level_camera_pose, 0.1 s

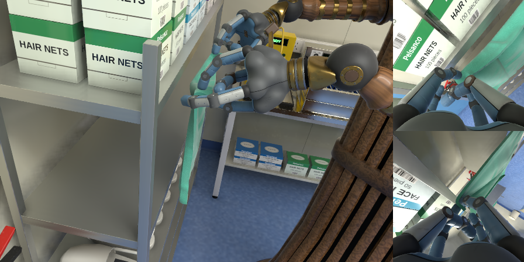R 90 278 857, -76 41 -51, 56 0 -83, 0, tips 0 34 122, 12 -1 179, 0 54 179, -5 0 173. L 47 275 608, -85 39 34, 37 -1 93, 18, tips 0 -34 122, 2 0 172, 0 -72 179, -14 0 181. Camera 1571, 6 54 84, 99 -12 0
R523570464424541449556500417000t500500500i500500500m500500500r500500500 L512569402415539534537499593018t500500500i500500500m500500500r500500500

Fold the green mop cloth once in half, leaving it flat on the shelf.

R523576464424541449556500417001i485500491r506499497 L512575402i496500497r505500498
